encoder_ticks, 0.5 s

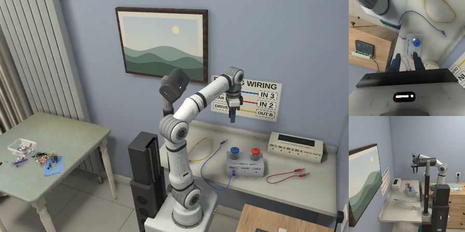R joints -63 -12 89 0 103 -141, 200 273 381, 0 0 -100, -41 91 0, 34. Torso joints 367. Base. Camera 467 -901 1144, -37 76 -53, 91 40 -6
1334,1913,3064,2048,3215,441,34,367,0,0,2048

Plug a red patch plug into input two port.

1363,1934,3056,2048,3203,538,34,367,0,0,2048
